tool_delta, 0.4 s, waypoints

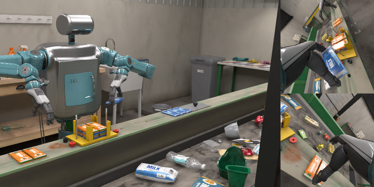R -415 442 1302, -5 100 -7, 71 -2 -70, 96, tips 15 -26 115, 21 120 115, 4 120 117. L -112 426 1612, 8 100 -5, 32 2 95, 96, tips 15 19 119, 21 -111 122, 4 -111 123. Base. Camera 593, 1 23 97, 100 -3 0

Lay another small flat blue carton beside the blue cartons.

R500500500500500500500t499500500i500501500m500500500 L453602532496500463500t499496501i500507502m500503501 B500500500
